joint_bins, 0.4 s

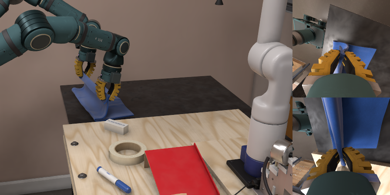R joints -9 57 15 67 -29 80 -67, 614 -28 63, -23 -5 -97, 96 17 -23, 5. L joints 10 39 9 87 -25 70 -69, 567 246 62, -22 -4 -97, 96 17 -23, 3. Torso joints 130. Camera 366 -1428 629, 26 89 -37, 96 -27 3

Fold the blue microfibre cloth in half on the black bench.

130 100 130 169 125 102 138 18 125 103 129 160 124 109 138 9 128
